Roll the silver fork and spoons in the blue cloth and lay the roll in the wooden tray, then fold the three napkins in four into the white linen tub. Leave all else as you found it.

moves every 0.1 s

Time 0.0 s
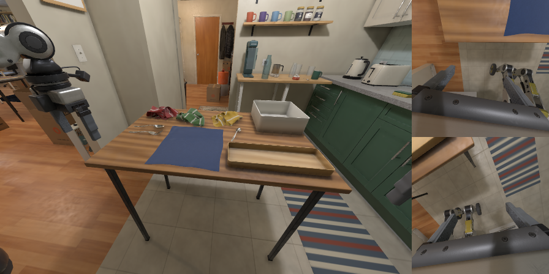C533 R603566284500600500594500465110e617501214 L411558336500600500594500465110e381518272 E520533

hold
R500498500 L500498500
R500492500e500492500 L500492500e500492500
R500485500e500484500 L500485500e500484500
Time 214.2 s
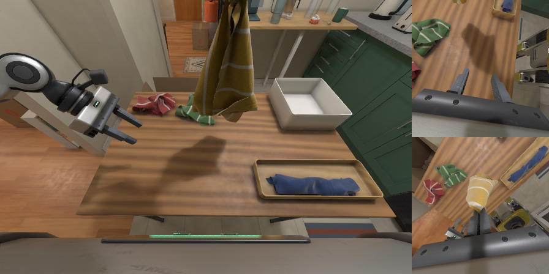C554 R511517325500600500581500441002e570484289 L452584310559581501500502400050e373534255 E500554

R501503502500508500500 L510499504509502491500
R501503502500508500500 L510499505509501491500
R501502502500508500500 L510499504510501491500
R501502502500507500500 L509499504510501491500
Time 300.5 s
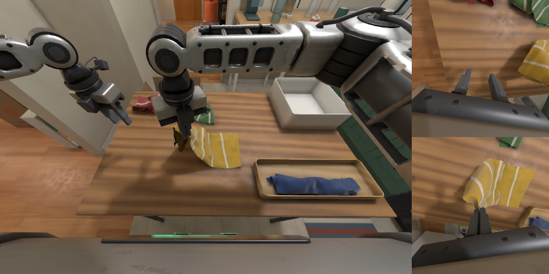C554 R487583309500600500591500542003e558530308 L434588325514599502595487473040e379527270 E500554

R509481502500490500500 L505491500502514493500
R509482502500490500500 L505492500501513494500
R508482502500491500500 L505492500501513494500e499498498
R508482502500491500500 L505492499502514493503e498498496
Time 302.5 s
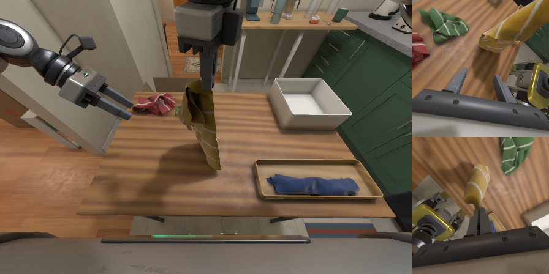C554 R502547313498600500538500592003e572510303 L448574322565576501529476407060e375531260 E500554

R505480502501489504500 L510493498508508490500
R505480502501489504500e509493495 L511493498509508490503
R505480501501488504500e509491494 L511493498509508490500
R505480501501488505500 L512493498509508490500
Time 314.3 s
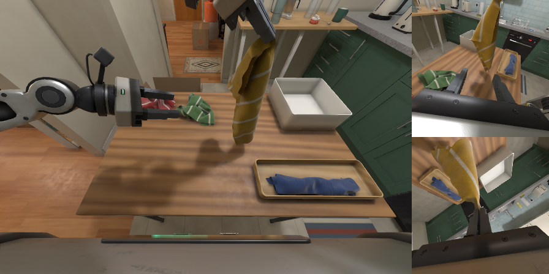C554 R533532330572569510519467593002e551477284 L481566319587538531532506405058e375543259 E500554

Le502514498
Le503516498
Le503516498
Le504516498
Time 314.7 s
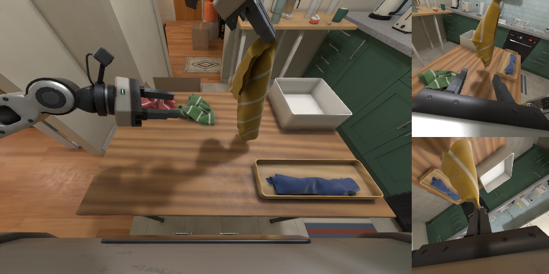C554 R533532330572569510519467593002e550477284 L481566320587538531532506405058e376549258 E500554

Le505518498
R502500501500501500500 L503500500500499499503e505519498
R508501503500503500500 L513500501501494498500e508520503
R514501506500505500500 L523500501502490496494e511521508
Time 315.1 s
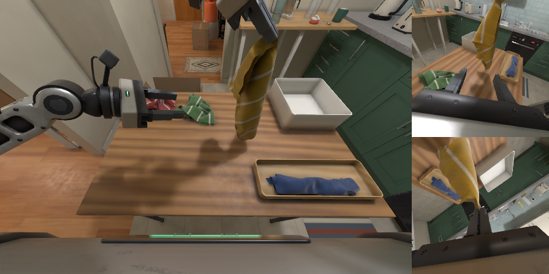C554 R535532331572569508522467592002e551478284 L485566320586536537537506407061e379558258 E500554

R516502507500506500500 L528499500503488495500e518531510
R516502507500507500500 L528498501504487495492e526543509
R515501506500507499500 L526497502504486494500
R514501505500507500500 L526498503504485494497
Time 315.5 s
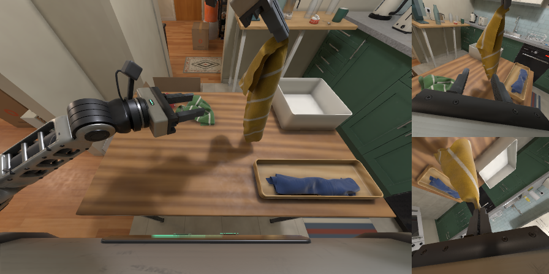C554 R542533334573569500531467589002e554479286 L497565320580526554554506416048e390574262 E500554

R513501505500507500500 L526499503504485494500
R511501505500507500500 L525498503503485494500
R510501504501507499500 L523498503503485494500
R508501503501507499500 L522498503504485495495
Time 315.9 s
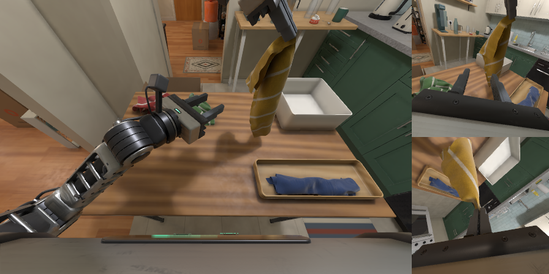C554 R547533336572569493540467585002e555481288 L507565321568517571572504431043e413595259 E500554

R507500502500506500500 L522499502504486495500
R505500501500506500500 L521499502504486495500
R503500501500505500500 L514499501502490496500e532510489
L506499500e504499506
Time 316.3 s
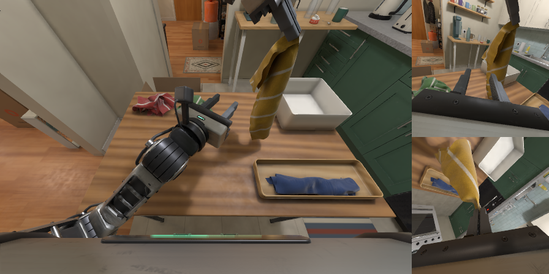C554 R549533337571569487547467582003e555483290 L515564322556510582583501444043e433604252 E500554

R500500500 Le489494515
R500500500500502500500 L505500502502496499503
R501500500500505500500 L514500502503490497500e530507489
R502500499500504500500 L520500501503489496495
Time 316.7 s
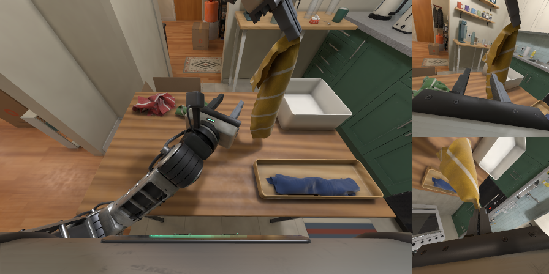C554 R549533337571569484550467580003e555484290 L519564322549506587587500451046e437604253 E500554

L520499502504491497500e532504491
L514499501503495498500e515500505
Le498497515
Le490495519
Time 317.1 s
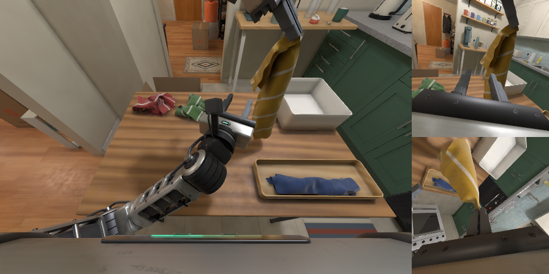C554 R549533336571569484551467580003e555484290 L523564323543502590590500457041e444605253 E500554

L503500501501499500500e496495515
L511500503503496499500e511498505
L517500504504494499503e523500498
L518500504504493498500e524499499
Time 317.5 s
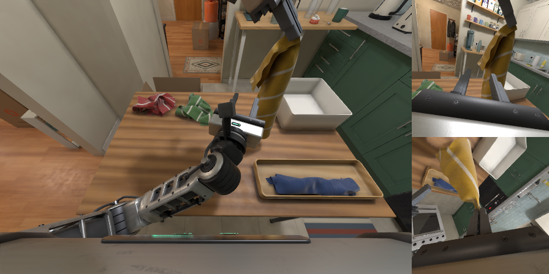C554 R549533336571569484550467580003e555484290 L528564324537497593593500463044e448604256 E500554

L517500505504493498496e520496507
L516500505504493498500e517493514
L512500504503495499500e513494514
L506500502502497499500e506496508
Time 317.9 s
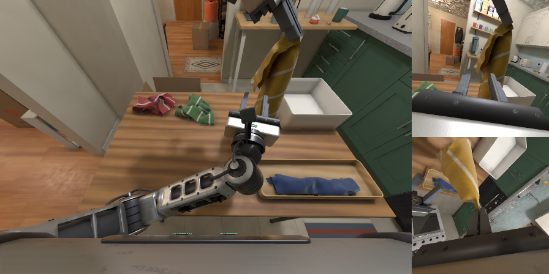C554 R549533336571569484550467580003e555484290 L534564326528492596596500472038e455601261 E500554

Le501499502
L500500500
hold
hold
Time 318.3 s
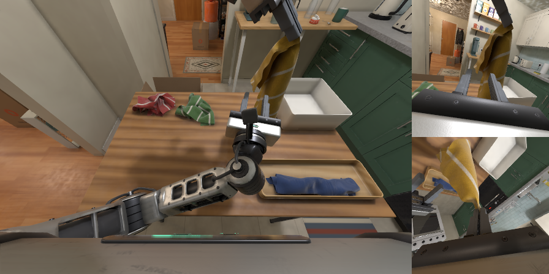C554 R549533336571569484550467580003e555484290 L534564326528491596596499472038e456601261 E500554

hold
hold
hold
hold
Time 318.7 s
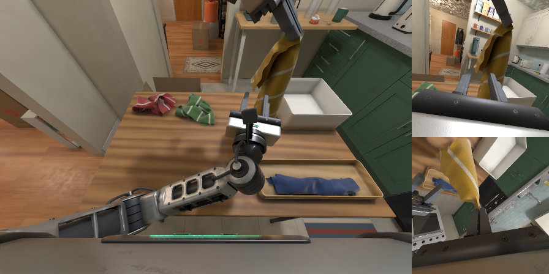C554 R549533336571569484550467580003e555484290 L534564326528491596596499472038e456601261 E500554

hold
hold
hold
hold
L503500505
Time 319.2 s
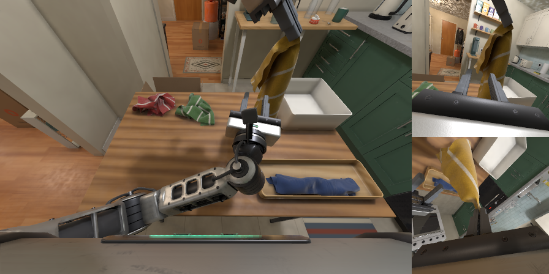C554 R549533336571569484551467580003e555484290 L534564326528491596596499472038e456601261 E500554

L505500511
L506500513
L505500513500500500503
L504499513
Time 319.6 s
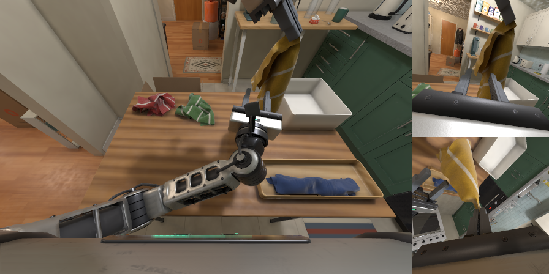C554 R549533336571569484550467580003e555484290 L537564331528491596596499472041e458600263 E500554

L504499512500500500495
L503500511
L502500511
L502500511
